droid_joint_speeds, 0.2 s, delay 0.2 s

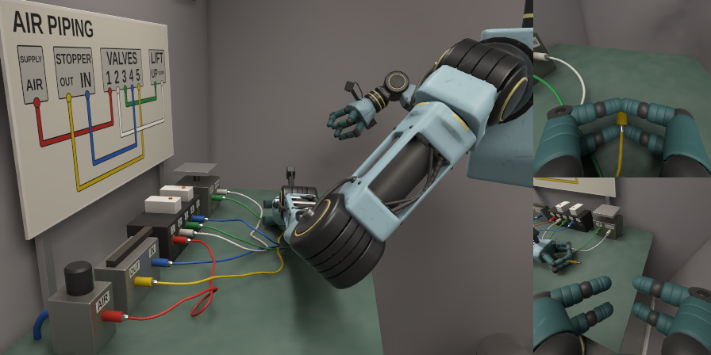R joints 26 33 -5 103 71 -78 57, 570 -191 173, 49 66 -57, 80 -60 0, 22, tips 19 -19 109, 19 19 109, -19 19 109, -19 -19 109. L joints 22 45 -52 107 40 -19 94, 523 58 19, 63 -66 -41, -72 -69 0, 0, tips 19 4 109, 19 -6 110, -19 -10 110, -19 9 110. Torso joints 706. Base. Camera -128 888 380, 63 -73 -25, -76 -65 0

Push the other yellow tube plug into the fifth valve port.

[0.00, 0.00, 0.00, 0.00, 0.00, 0.00, 0.00, 0.81, 0.000, 0.000, 0.000, 0.000, 0.000, 0.000, 0.000, 0.000, 0.000, 0.000, 0.000, 0.000, -0.38, -0.26, 0.59, 0.47, -0.73, -0.65, 0.55, 1.00, 0.000, 0.000, 0.000, 0.000, 0.000, 0.000, 0.000, 0.000, 0.000, 0.000, 0.000, 0.000, 0.000, 0.000, 0.000, 0.00]
